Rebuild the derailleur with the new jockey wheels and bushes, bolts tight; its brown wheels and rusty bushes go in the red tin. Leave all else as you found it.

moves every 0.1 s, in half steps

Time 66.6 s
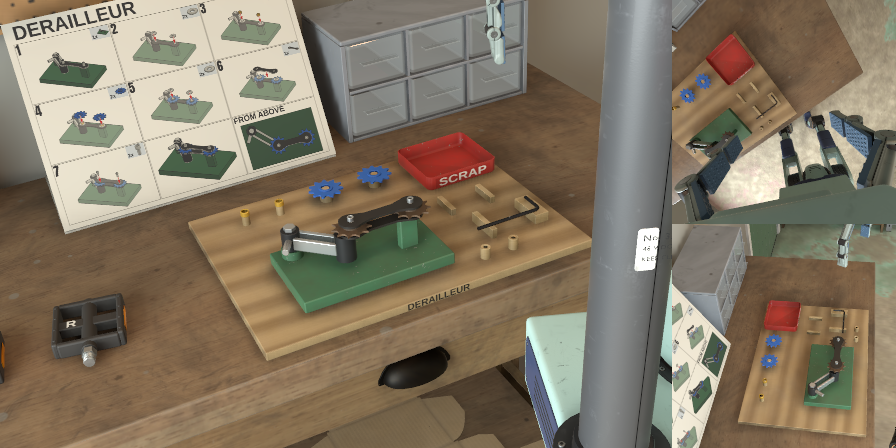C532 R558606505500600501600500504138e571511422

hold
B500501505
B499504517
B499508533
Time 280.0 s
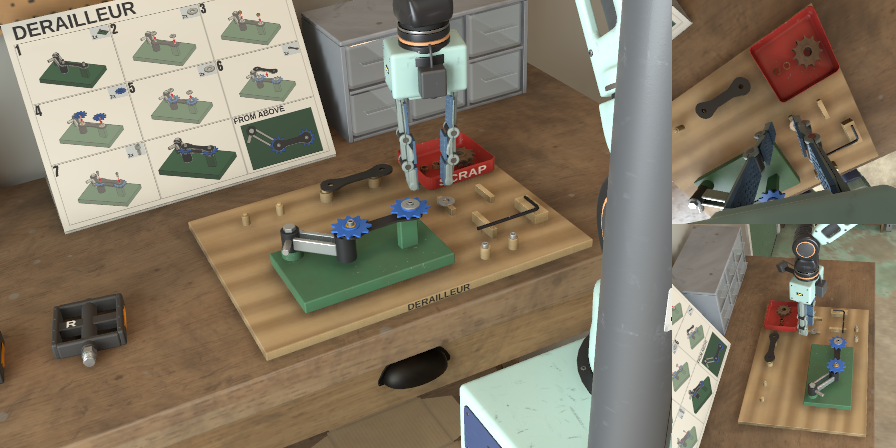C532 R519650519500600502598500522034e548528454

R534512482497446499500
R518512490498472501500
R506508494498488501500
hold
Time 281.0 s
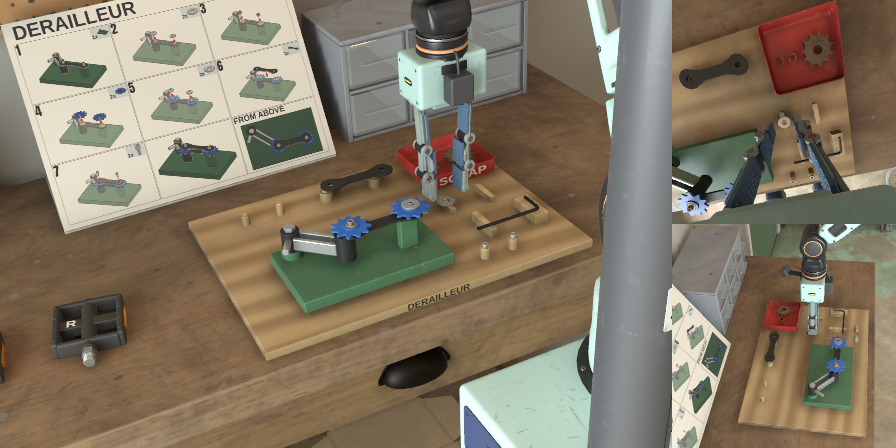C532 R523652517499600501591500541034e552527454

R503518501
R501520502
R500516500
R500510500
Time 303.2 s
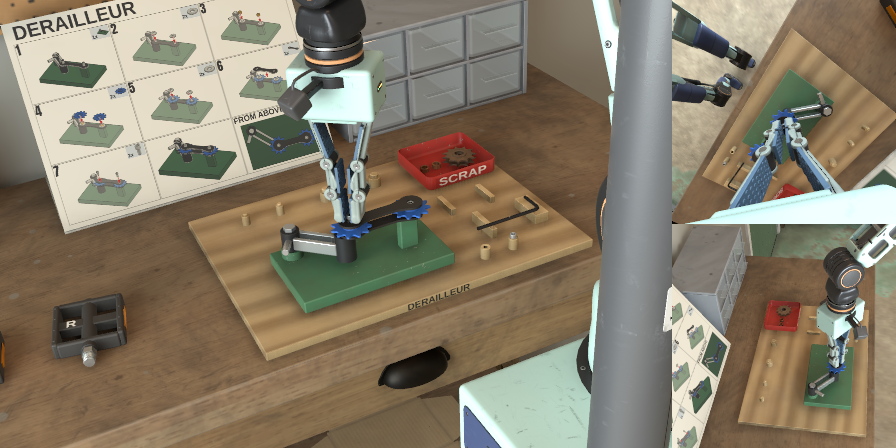C532 R492638482499600501407499538007e548517436

R501502497500620500500
R501502497498616501500
R501502497497618499500
R501502497497620499500
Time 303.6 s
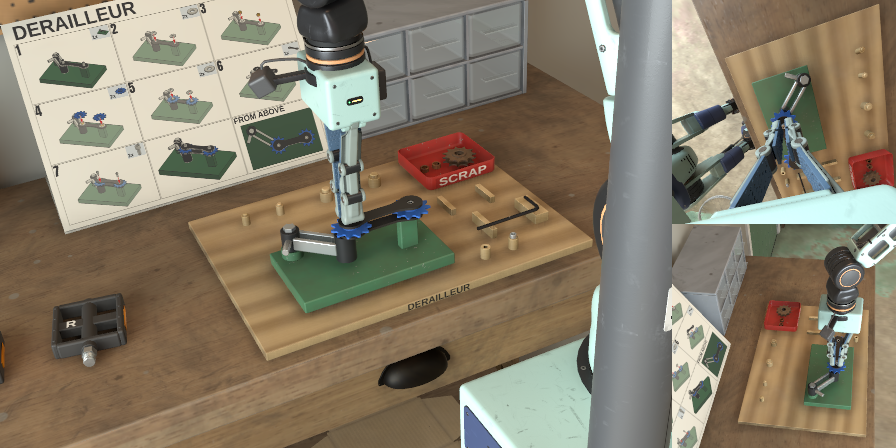C532 R492638482499600501473499596007e545517433

R501502497500616500500
R501502497500618500500
R501502497497618499500
R501502497497620499500
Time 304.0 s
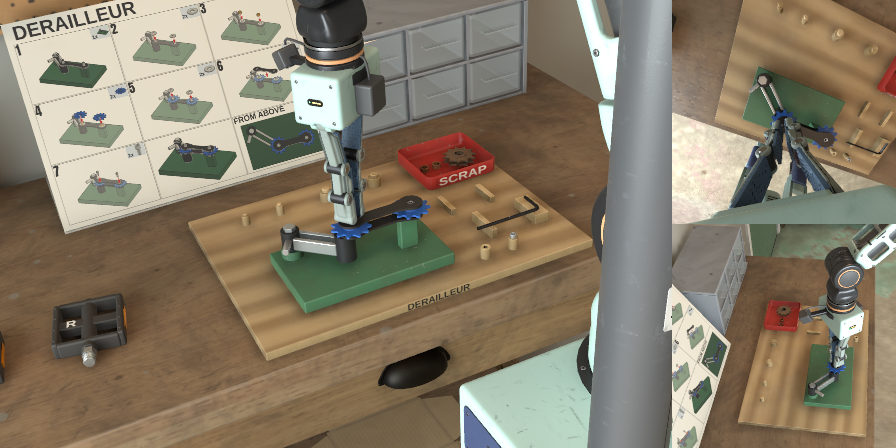C532 R492638482499600501558500581007e542516430

R501502497500618500500
R501502497500616500500
R501502497500616500500
R501502497498620501500
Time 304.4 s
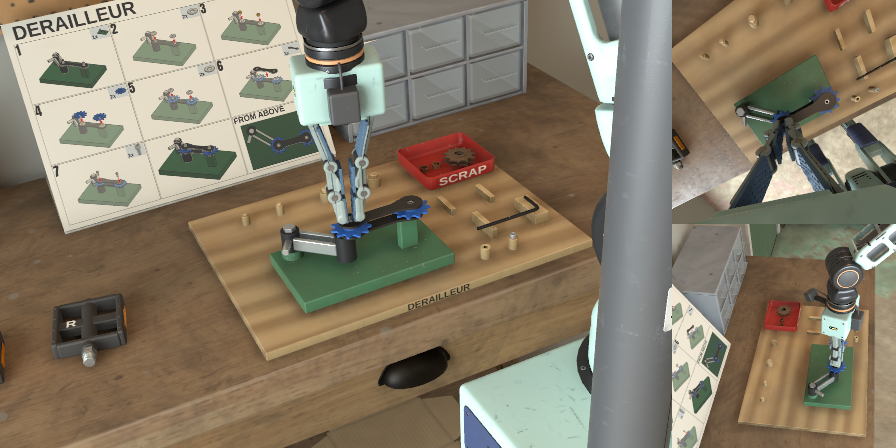C532 R492638482499600501600501505006e539516427

R501502497498616501500
R501502497499620498500
R501502497499618498500
R501502497500620500500
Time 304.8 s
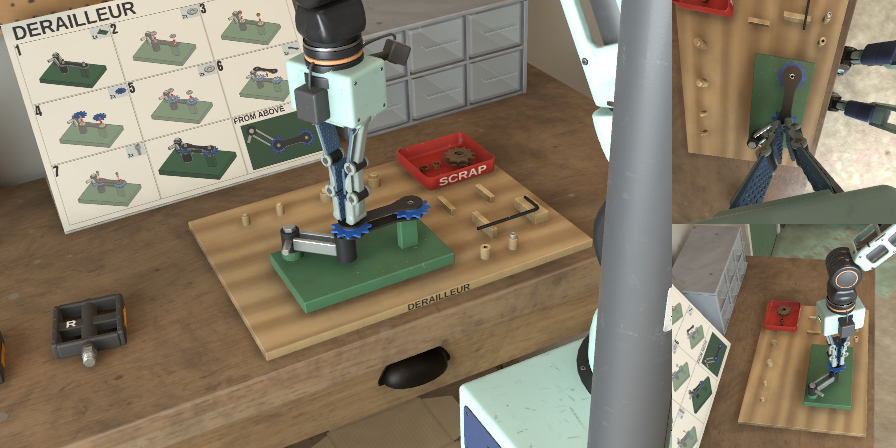C532 R492638482500600501567501426007e536516425

R501502497500618500500
R501502497498618501500
R501502497498618501500
R501502497500610500500
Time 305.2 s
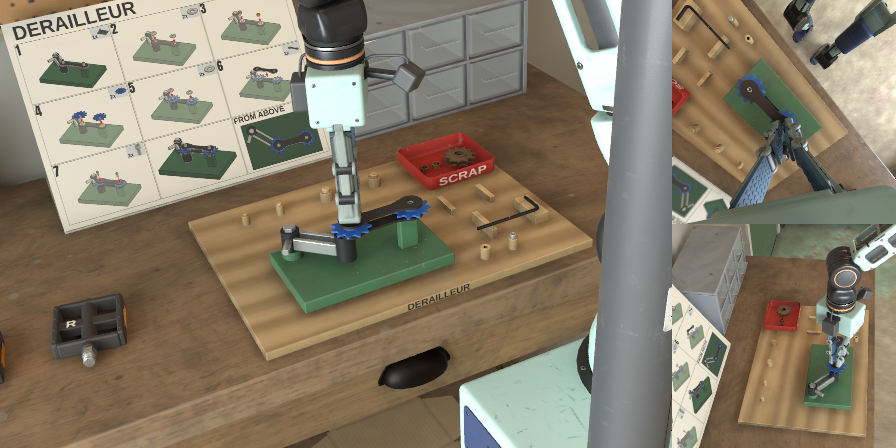C532 R492638482499600500484500401007e534517423

R501502497499570498500
R501502497499524498500
hold
hold
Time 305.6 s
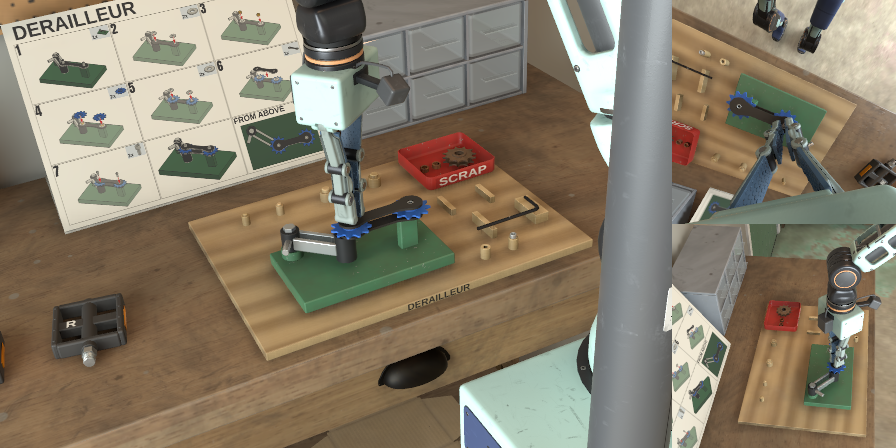C532 R492638482500600501455501411006e532517422

R501502497500452500510
R501502497500402500508
R501502497498382501500
R499502503498380501500
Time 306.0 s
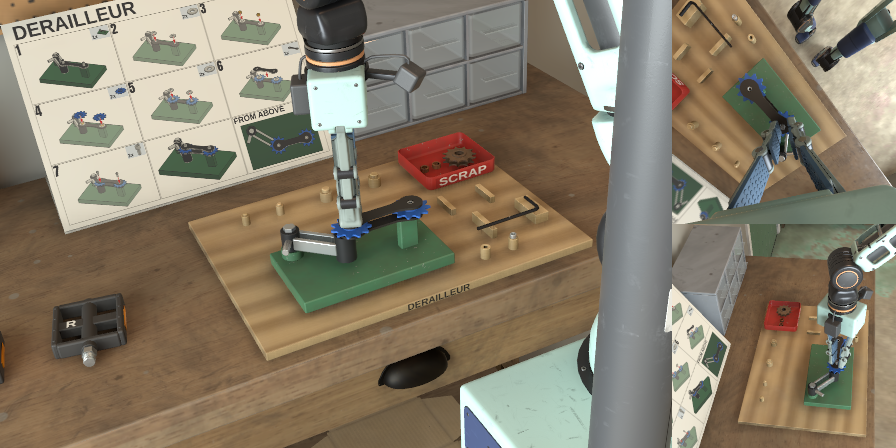C532 R492638481500600501511501401015e534516424

R499500503500380500500
R500498500500384500500
R500498500500384500500
R501500502500384500500
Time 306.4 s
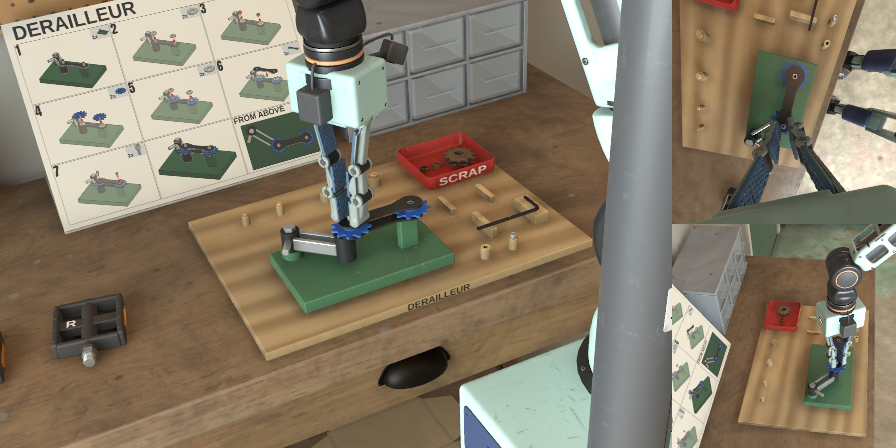C532 R492638482500600501586500449015e537516426

R500500500500386500500
R500500500500384500500
R500500500500382500500
R500500500500384500500
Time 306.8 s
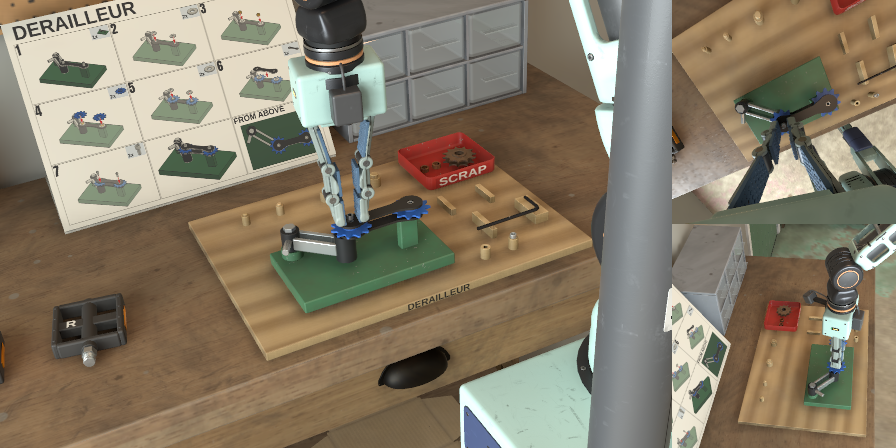C532 R492638482500600501594500534015e540516428

R500500500500382500500
R500500500500384500500
R500500500500384500500
R500500500500384500500
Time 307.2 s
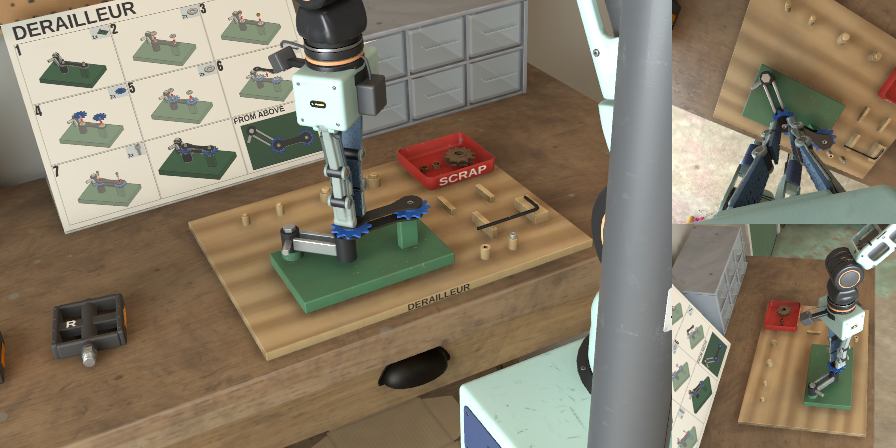C532 R492638482500600501532499595015e542516431

R500500500500384500500
R500500500500382500500
R500500500500382500500
R500500500500384500500
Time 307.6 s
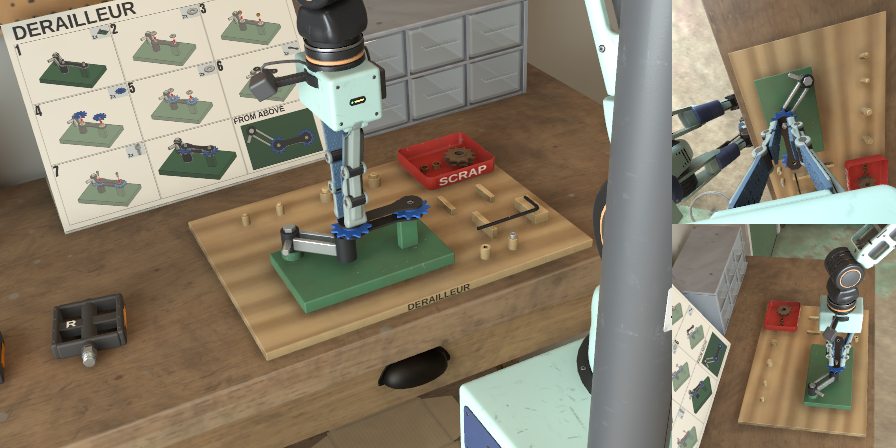C532 R492638482499600501446499584015e545517433

R500500500499382498500e518506521
R500500500500382500500
R501500502500382500500
R500500500500390500485
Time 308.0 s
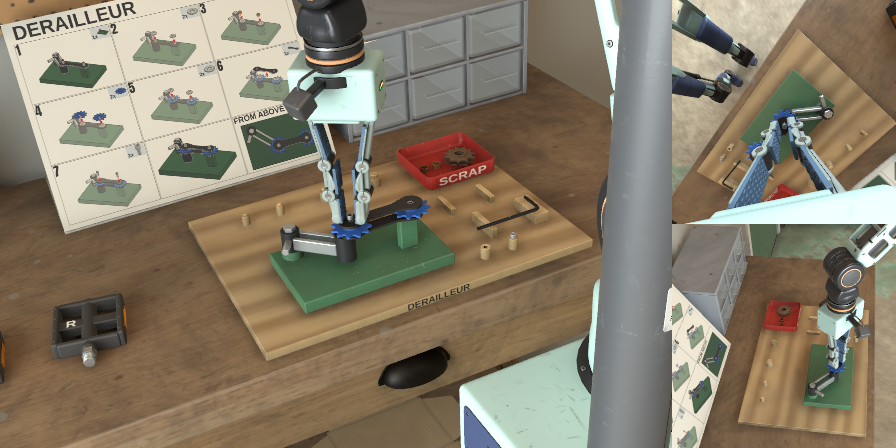C532 R492638482500600501400500510015e549518437

R498502501500436500500
R500502500500478500500
hold
hold
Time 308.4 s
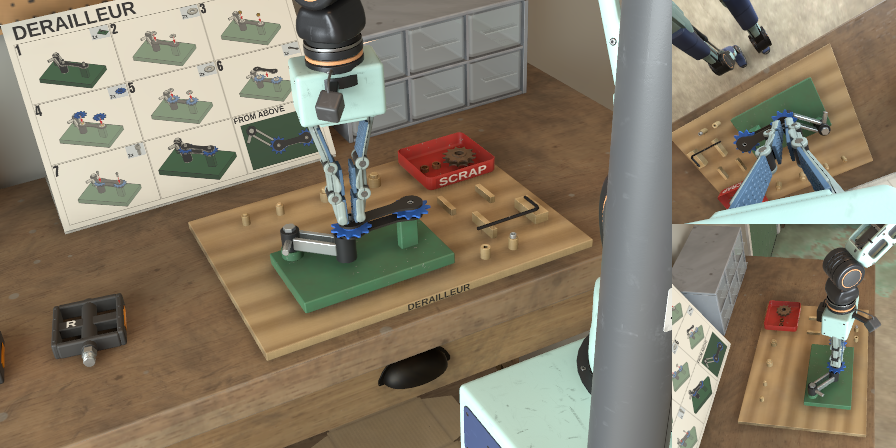C532 R492638482500600501402500480007e551518439

hold
R502500499500510500500
R502500499500550500500
R501500497500594500500
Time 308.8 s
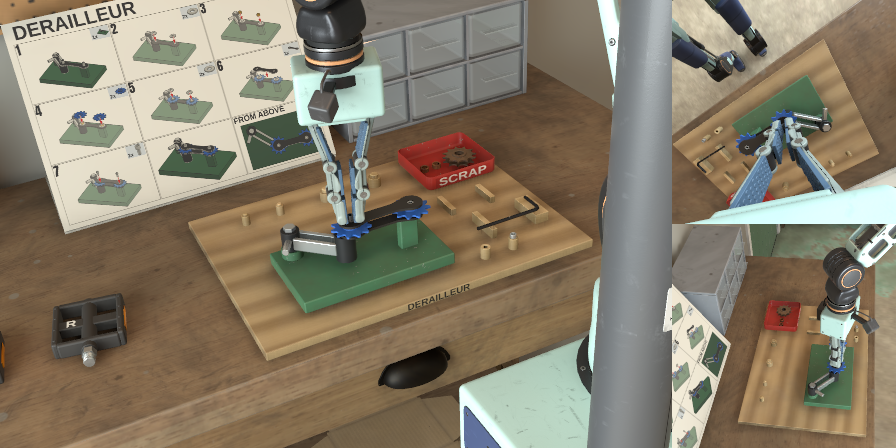C532 R492638482500600501400500497007e550518438

R501500497500612500500
R501500497500618500500
R502500499500620500500
R502500499498618501500
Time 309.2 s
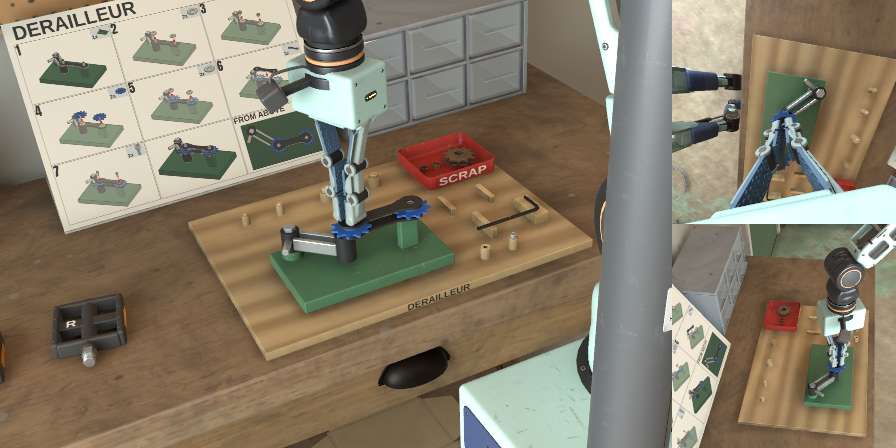C532 R492638482499600501433499575007e546517434

R502500499497618499500
R501500497499618498500
R501500497499618498500
R501500497500618500500
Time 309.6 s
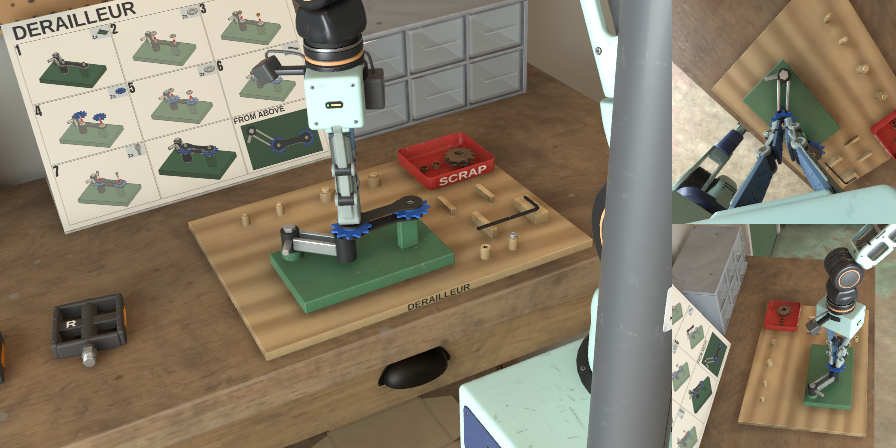C532 R492638482499600501516499599007e543517432

R501500497500620500500
R501500497500616500500
R501500497498616501500
R501500497498616501500
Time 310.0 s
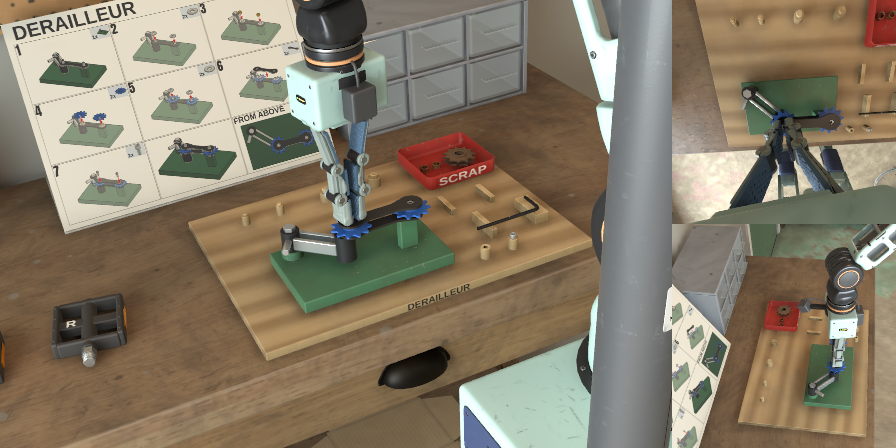C532 R492638482499600501587500549007e541516429

R501500497499620498500
R501500497499620498500
R501500497500618500500
R501500497500618500500
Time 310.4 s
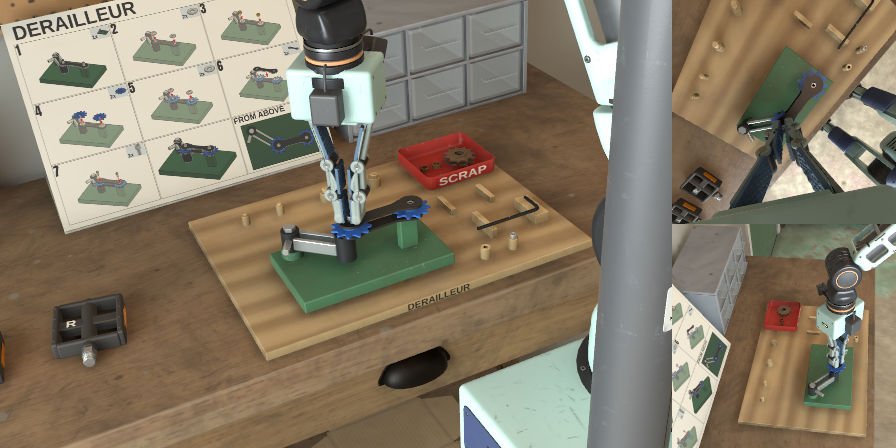C532 R492638482500600501593501463007e538516427

R501500497498620501500
R501500497500616500500
R501500497500616500500
R501500497500618500500
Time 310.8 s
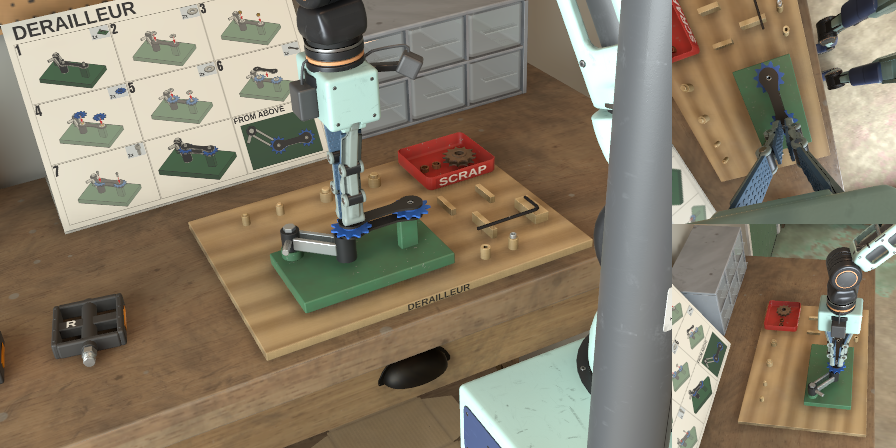C532 R492638482499600501528501404007e535516424

R499500498499618498500
R499500498499608498500
R499498498500568500500
R501498497500524500500
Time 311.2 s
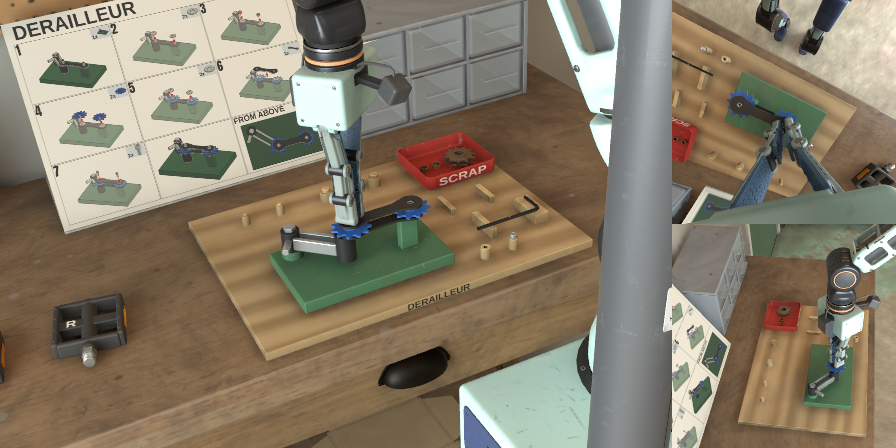C532 R492638482500600501456501410007e532517422

R499498498500504500500
hold
R499498498500490500510
R499500498500448500508
